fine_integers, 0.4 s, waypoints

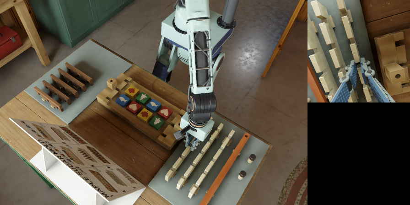R 479 321 53, 0 0 -100, 0 -100 0, 12. Base. Camera 935 483 999, -46 -34 -82, -61 79 1
47862,32058,5297,31388,20,35,1159,0,0,0

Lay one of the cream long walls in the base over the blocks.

47862,32056,5897,31397,47,38,785,10,-15,0
